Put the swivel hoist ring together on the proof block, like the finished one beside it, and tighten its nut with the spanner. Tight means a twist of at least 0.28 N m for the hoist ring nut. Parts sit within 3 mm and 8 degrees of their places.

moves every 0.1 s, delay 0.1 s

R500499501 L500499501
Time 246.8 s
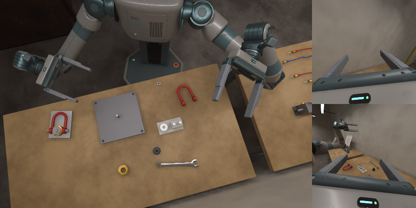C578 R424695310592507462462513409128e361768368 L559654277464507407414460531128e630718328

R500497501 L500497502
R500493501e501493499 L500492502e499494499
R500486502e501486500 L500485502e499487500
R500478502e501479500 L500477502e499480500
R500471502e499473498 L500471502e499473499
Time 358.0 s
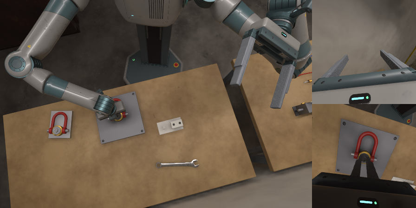C578 R445765290500600500594500535018e371679326 L559617277464507407414460531128e631680329

R499500501500553500500
R499500501500563500500
R499500501500567500500e500510502
R499500501500568500500
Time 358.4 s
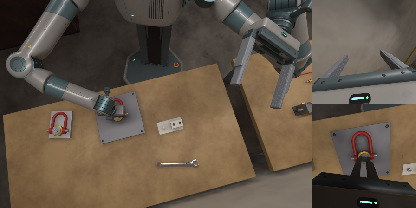C578 R445766290500600500597500476018e370683327 L559617277464507407414460531128e631680329

R499500501500569500500
R499500501500569500500
R499500501500569500500
R499500501500569500500e501510502
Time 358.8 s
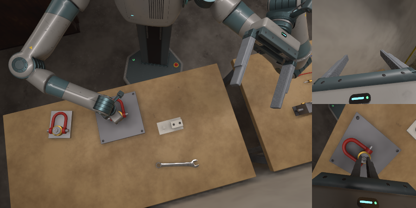C578 R445766290500600500550500414018e370686328 L559617277464507407414460531128e631680329

R499500501500569500500
R499500501500569500500
R499500501500569500500
R499500501500569500500
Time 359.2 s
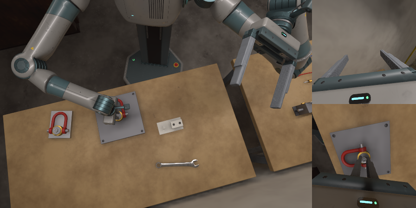C578 R445766290500600500472500404018e370690329 L559617277464507407414460531128e631680329

R499500501500569500500
R499500501500569500500
R499500501500568500500
R499500501500568500500e504512502
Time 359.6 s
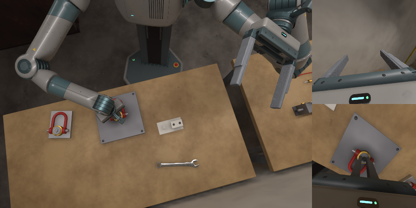C578 R445766290500600500407500462018e370695331 L559617277464507407414460531128e631680329

R499500501500569500500
R499500501500569500500
R499500501500569500500
R499500501500569500500
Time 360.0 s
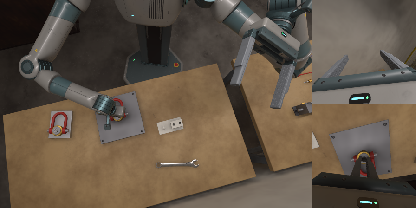C578 R445766290500600500405500531018e371699332 L559617277464507407414460531128e631680329

R499500501500569500500
R499500501500569500500
R499500501500568500500e506515503
R499500501500568500500
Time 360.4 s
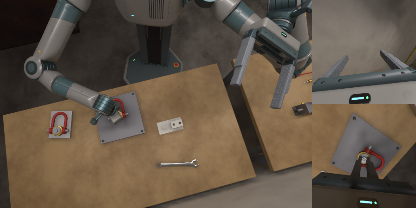C578 R445766290500600500457500590018e373705334 L559617277464507407414460531128e631680329

R499500501500557500500
R499500501500536500500
hold
hold
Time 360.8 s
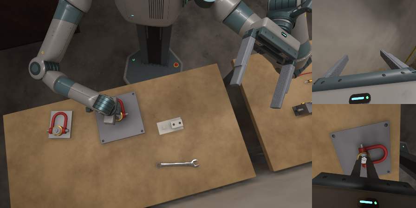C578 R445766290500600500516500599018e374709335 L559617277464507407414460531128e631680329

hold
hold
R499499501500500500512
hold
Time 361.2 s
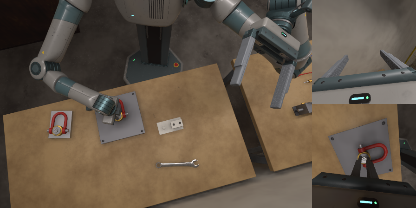C578 R445766290500600500517500599030e374709335 L559617277464507407414460531128e631680329

hold
hold
R500499501500496500500
R500499501500477500500
R500499501500456500500
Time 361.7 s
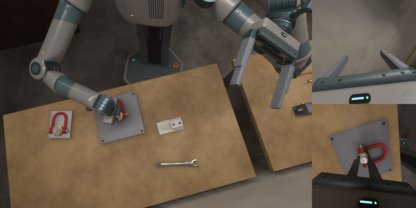C578 R445766290500600500514500599030e374708334 L559617277464507407414460531128e631680329

R499500501500441500500
R499499501500434500500
R499499501500432500500
R499499502500431500500
